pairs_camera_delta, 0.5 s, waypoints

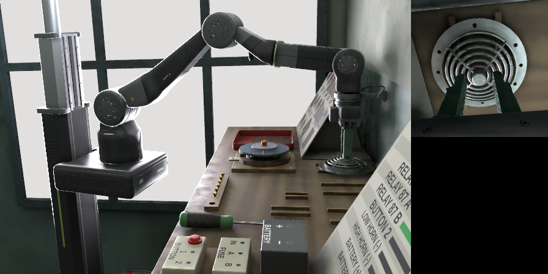R 369 33 1200, 4 97 23, -16 24 -96, 32. Base. Camera 378, -4 -97 -23

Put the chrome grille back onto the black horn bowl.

position x=+0 y=+7 z=+2 rotation rx=+0.0 ry=+0.0 rz=-0.1 grip=-22 | base forward=+0 left=+0 turn_left=+0.0
